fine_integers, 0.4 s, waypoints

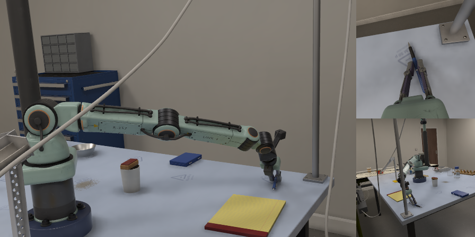R 628 114 771, 41 56 -72, 81 -59 0, 9. Camera 141 -987 1211, 18 96 -20, 98 -19 -6
62815,11415,77123,-23492,-11982,-9432,888

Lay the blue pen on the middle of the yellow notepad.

54410,62,81556,-19747,-16679,-7333,28
